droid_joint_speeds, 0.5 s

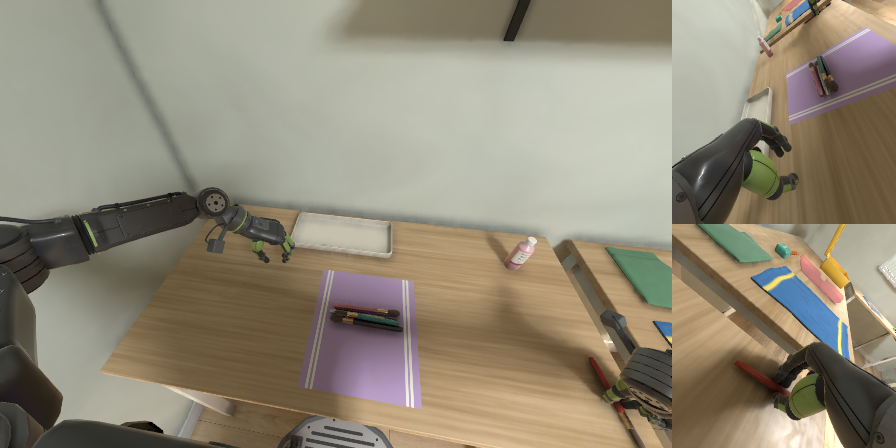R joints 64 88 -107 111 36 -72 133, 287 -543 815, 0 1 -100, 7 -100 -1, 13, tips 15 30 125, 24 59 125, 6 57 125, -10 40 66, -22 39 59. L joints 73 58 -92 91 111 -46 -53, 476 234 881, -1 -1 -100, -33 94 0, 32, tips 15 -23 125, 24 -70 126, 7 -70 125, -10 -40 66, -21 -39 60. Torso joints 461. Base. Camera 101 13 1431, 69 10 -72, 15 -99 0

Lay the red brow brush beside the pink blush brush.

[0.04, 0.04, 0.05, 0.10, 0.03, -0.11, -0.03, 1.00, 0.001, 0.008, -0.001, -0.001, -0.007, 0.000, 0.000, -0.005, -0.001, 0.000, 0.000, 0.000, 0.000, 0.000, 0.000, 0.00, 0.00, 0.00, 0.00, 0.00, 0.00, 0.00, 0.67, 0.000, 0.000, 0.000, 0.000, 0.000, 0.000, 0.000, 0.000, 0.000, 0.000, 0.000, 0.000, 0.000, 0.000, 0.000, 0.000, 0.000, 0.000, 0.000]
